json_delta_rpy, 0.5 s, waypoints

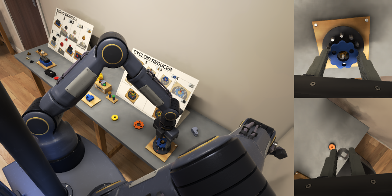R 423 -373 213, 12 -12 -99, -72 -69 0, 21. L 428 -71 58, 0 0 -100, -7 -100 0, 53. Base. Camera -13 -326 809, 54 47 -70, 71 -70 8

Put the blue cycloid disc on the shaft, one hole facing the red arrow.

{"right": {"position": {"x": 0.0, "y": -0.1, "z": 0.0}, "grip": 0.00}, "left": {"position": {"x": 0.1, "y": -0.1, "z": -10.4}, "grip": 0.40}, "base": {"forward": 0.0, "left": -0.2, "turn_left": 0.0}}
